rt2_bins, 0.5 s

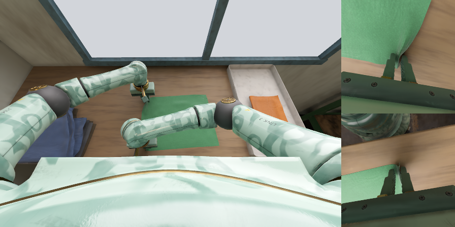R 236 110 793, 0 0 -100, -6 100 0, 14. L 486 133 794, 0 0 -100, -7 100 0, 14. Base. Head 0 64. Camera 116 0 1385, 44 0 -90, 0 -100 0

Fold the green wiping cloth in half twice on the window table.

0 128 123 128 128 128 128 244 129 122 128 129 128 128 244 128 128 128 128 128
